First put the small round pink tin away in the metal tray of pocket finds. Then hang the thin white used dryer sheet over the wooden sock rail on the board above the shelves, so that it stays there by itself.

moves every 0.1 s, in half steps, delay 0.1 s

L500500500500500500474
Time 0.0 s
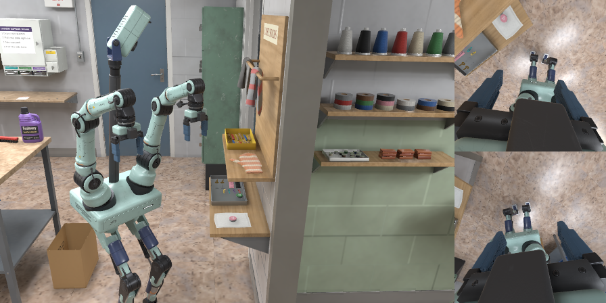C521 R407637581500600500433500426094e353612621 L468636643500600500433500426094e423612692

L505520494499498497500
L514554482495496493500
L524594467492494489500
L529624456488494485500
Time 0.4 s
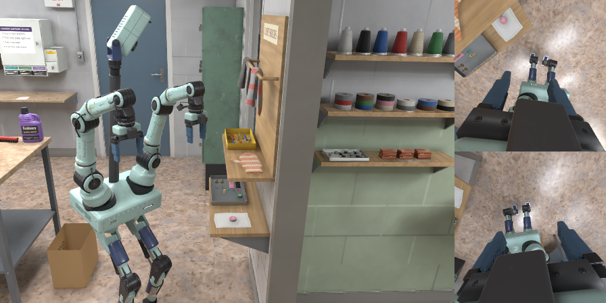C521 R407637581500600500433500426094e353611621 L469643641503600498434501425068e423612696

L534644448487492482500
L535652444486492479500
L535656444486492479500e496500491
L536656447484492478500e487498469
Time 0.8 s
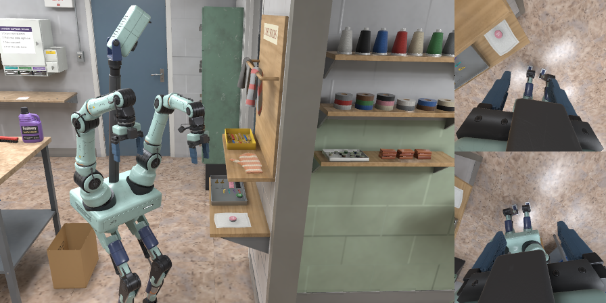C521 R407637581500600500433500426094e353612621 L476670631515599491438502422068e425612699

L539658455483490480500
L545658465483490480500
L552658486484488478500
L559654508482488477500
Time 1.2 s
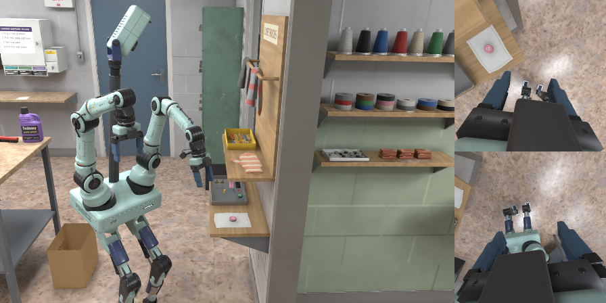C521 R407637581500600500433500426094e353611621 L483696626526595484443502418068e422613690

L564646537482490477500
L567632566482490477500
L569616594486490479500
L570598614488492480500
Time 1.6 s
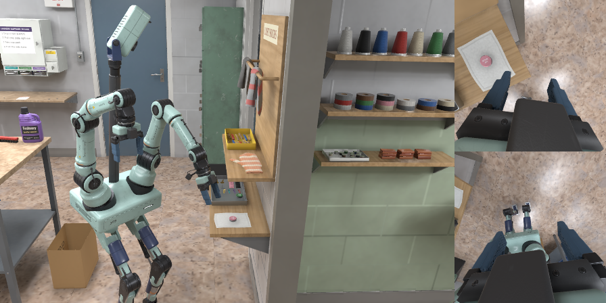C521 R407637581500600500433500426094e353611621 L494717636538590478448501415068e426615685

L570580628489492483500
L567568637489492483500
L557552626491494487500
L546540604492496489500
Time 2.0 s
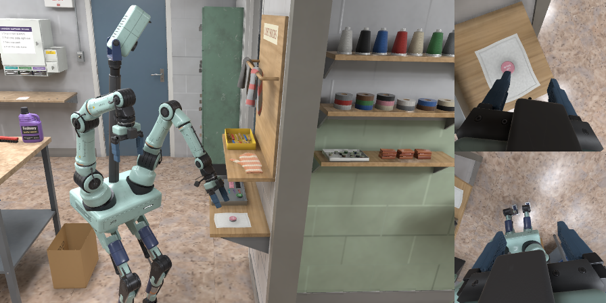C521 R407637581500600500433500426094e353611621 L504728657547585474451500413068e436618691

L530524569
L517514538497498496500
hold
hold
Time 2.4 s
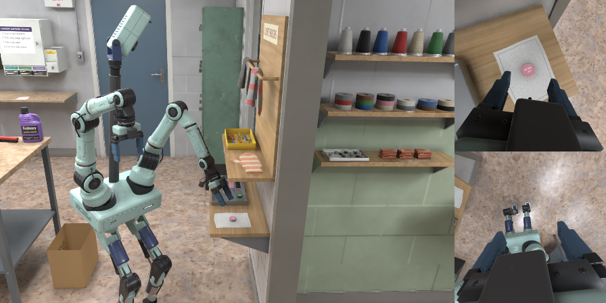C521 R407637581500600500433500426094e353611621 L507730663549583473452500412068e440619697

L501500503
hold
L503504499
L512524495
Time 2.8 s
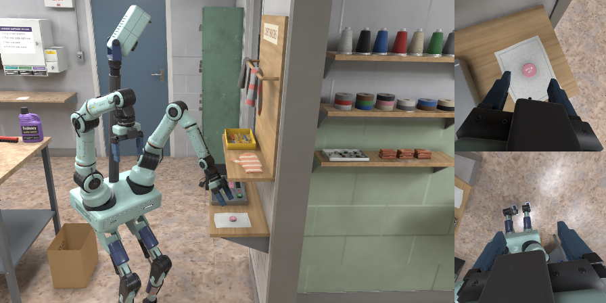C521 R407637581500600500433500426094e353611621 L507730664549583473452500412068e440619697

L522548489
L528570485
L531578482
L525574486
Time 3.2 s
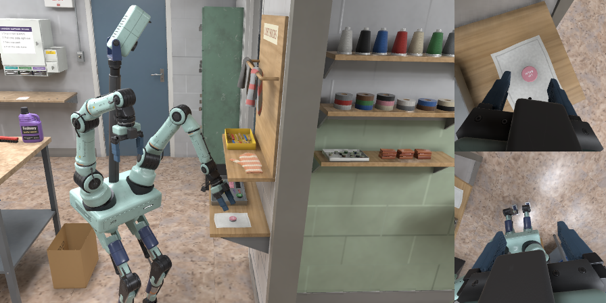C521 R407637581500600500433500426094e353611621 L511739662549583473452500412068e448625690

L519564489
L511556492
L507546495
L504532497
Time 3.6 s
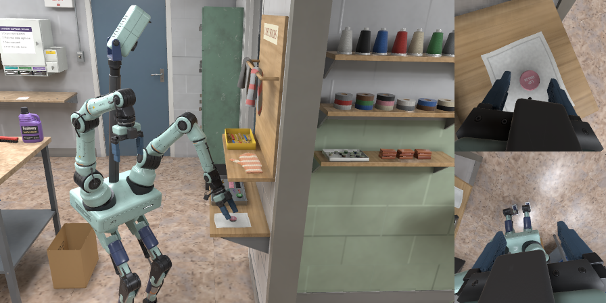C521 R407637581500600500433500426094e353611621 L514750660549583473452500412068e454633683

L503516499
hold
L500500500500500500460
L500500500500500500460
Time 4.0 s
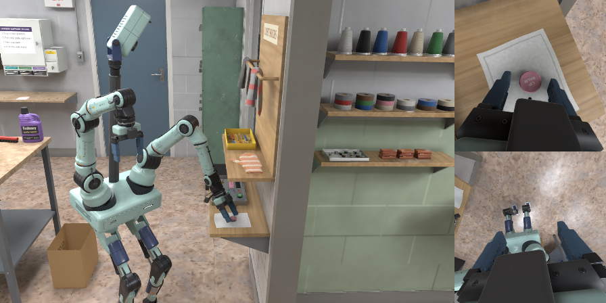C521 R407637581500600500433500426094e353611621 L514751660549583473452500412039e455634682

L500500500500500500460
L500500500500500500490
L500500500500500500490
L500500500500500500490
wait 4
L492466503
L484434510500494500500
L476416537500476500500
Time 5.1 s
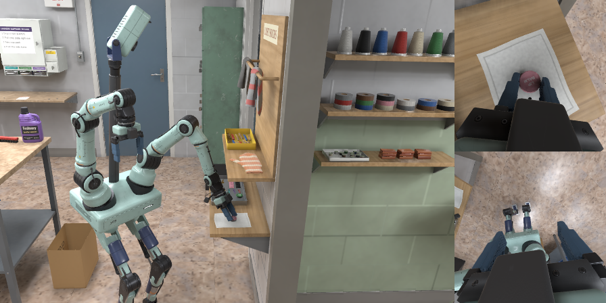C521 R407637581500600500433500426094e353611621 L513749660549583473452500412038e452631684

L471426570500454500500
L471452600500436500500
L474474617500424500500
L476488627500418500500
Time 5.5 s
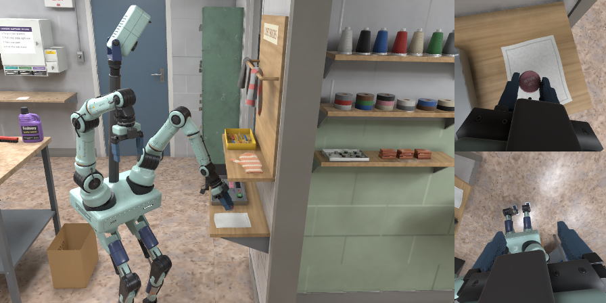C521 R407637581500600500433500426094e353611621 L509738671554583486475500403038e442623685

L474494630500414500500
L474498630503414499500
L472498629503414499500
L472502629503414499500
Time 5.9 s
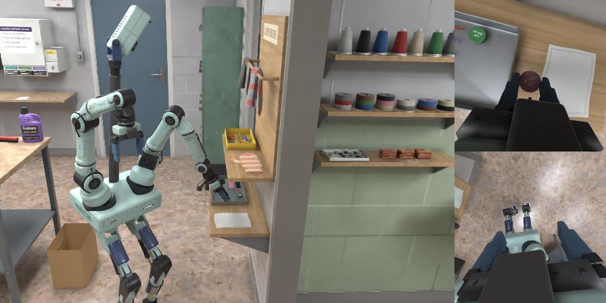C521 R407637581500600500433500426094e353611621 L504737694553583515527500404038e437623676

L470510624501418498500
L474532604500434500500
L480554575500452500500
L488568546500472500500
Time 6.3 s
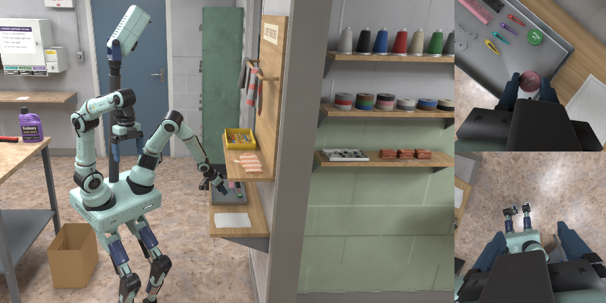C521 R407637581500600500433500426094e353611621 L500741712544583534562500422038e441629669

L494568521
L498548508
L499526502
hold
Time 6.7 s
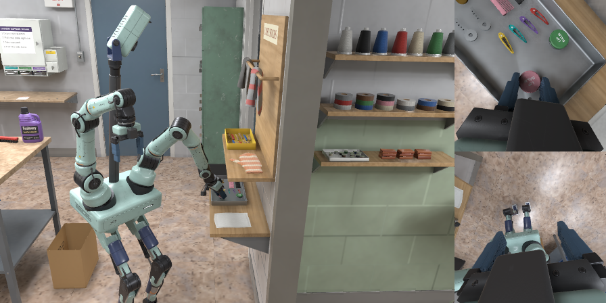C521 R407637581500600500433500426094e353611621 L500750715542583537567500425038e448635669

hold
hold
L498500499500500500522
hold
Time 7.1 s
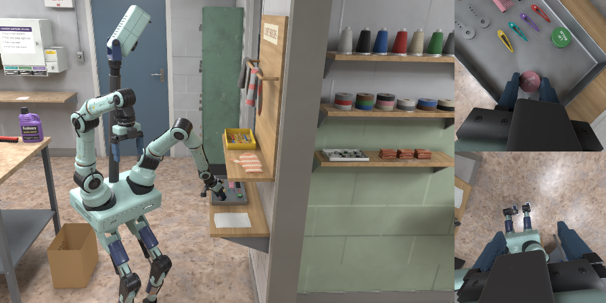C521 R407637581500600500433500426094e353611621 L500750715542583537567500425056e449635669

hold
hold
L500496500
L494470499
L484442492500500500512
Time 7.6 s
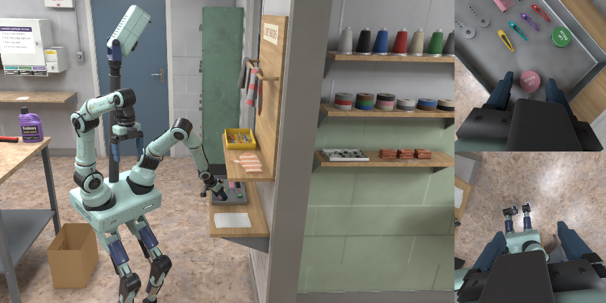C521 R407637581500600500433500426094e353611621 L499749715542583537567500425060e448635669

L476428463496498495500
L470436426490496488500
L470460388485494481500
L472482362481492477500
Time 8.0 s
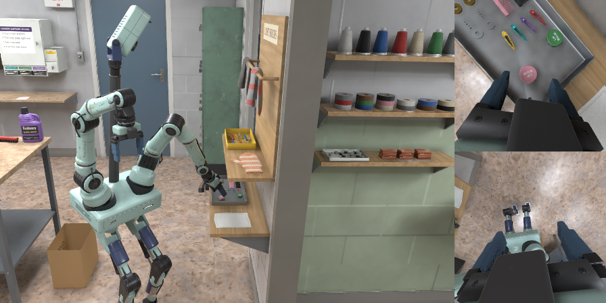C521 R407637581500600500433500426094e353611621 L496740708544583535567495426072e433628664

L473498347479490476500
L473506342476490472500
L472514344472488468500e403538421
L468522351465484459500e414544431
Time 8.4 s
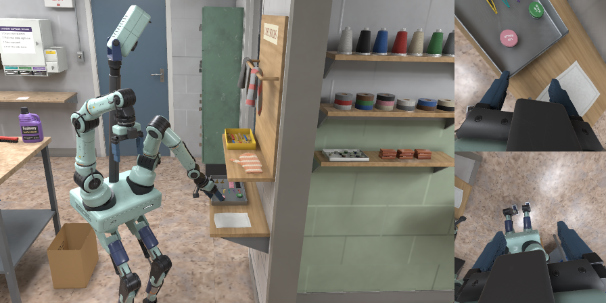C521 R407637581500600500433500426094e353611621 L491739680556579526569473433072e417631651

L466532373459480452500e438546441
L467538398457476449500
L468542427453474447500
L468544448453472447500
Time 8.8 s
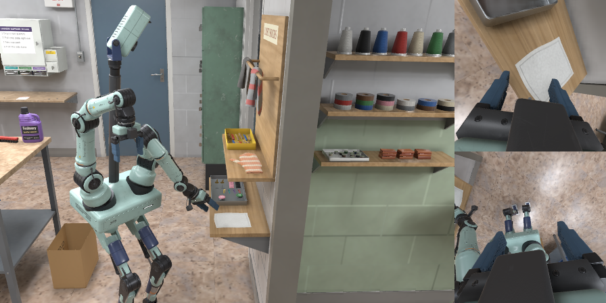C521 R407637581500600500433500426094e353611621 L486744663571568518566445448072e408640641

L469546464451472446500
L471546474452472444500e460616433
L477546484452472444500e459628436
L488546487453472447500e462632447
